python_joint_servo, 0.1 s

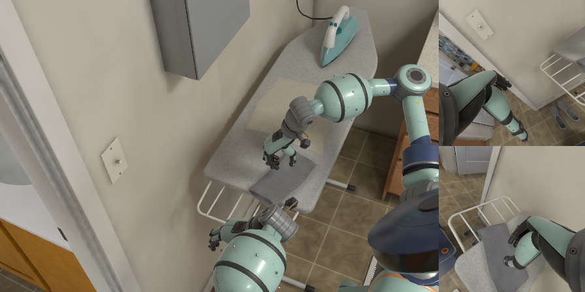R joints 130 68 -117 121 94 -75 31, 453 -297 983, -23 -15 -96, 91 32 -27, 30, tips 15 24 124, 21 69 125, 4 69 125, -13 70 121. L joints 122 32 -90 126 -96 90 -85, 426 52 1061, 0 0 -100, -100 0 0, 96, tips 15 12 123, 21 -106 124, 4 -106 125, -13 -107 122. Torso joints 304. Camera 117 577 2097, 36 -57 -74, -89 -45 -8
right.servo_j([2.278, 1.179, -2.046, 2.108, 1.634, -1.304, 0.537])
right.gripper.move(0.030)
right.move_thumb(0.015, 0.024, 0.124)
right.move_index(0.021, 0.069, 0.125)
right.move_middle(0.004, 0.069, 0.125)
right.move_ring(-0.013, 0.070, 0.121)
left.servo_j([2.136, 0.553, -1.575, 2.207, -1.667, 1.576, -1.488])
left.gripper.move(0.096)
left.move_thumb(0.015, 0.012, 0.123)
left.move_index(0.021, -0.106, 0.124)
left.move_middle(0.004, -0.106, 0.125)
left.move_ring(-0.013, -0.107, 0.122)
torso.move(0.304)

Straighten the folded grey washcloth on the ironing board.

right.servo_j([2.232, 1.115, -2.027, 2.064, 1.685, -1.283, 0.379])
right.move_index(0.021, 0.070, 0.125)
